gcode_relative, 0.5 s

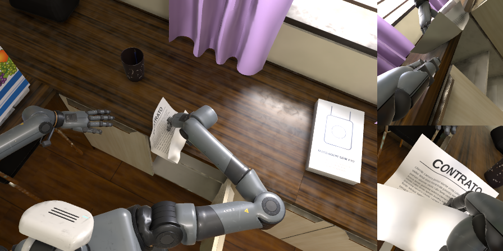R 404 -393 784, -10 -10 -99, 80 58 -14, 96, tips 18 -13 122, 29 106 123, 6 111 124, -18 107 121. L 541 -44 776, 9 -21 -97, 9 97 -20, 28, tips 58 -103 74, 33 -142 96, 6 -153 101, -22 -144 97. Camera -48 -201 1883, 39 -19 -90, -33 -94 5

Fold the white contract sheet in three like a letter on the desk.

T1 G91 G1 X-3.8 Y2.4 Z-0.1 A-0.4 B-0.1 C-0.4 S96.0
T1 M100 (middle) 0.0 -3.5 0.7
T2 G91 G1 X0.0 Y0.0 Z0.0 A0.0 B0.0 C0.0 S27.8
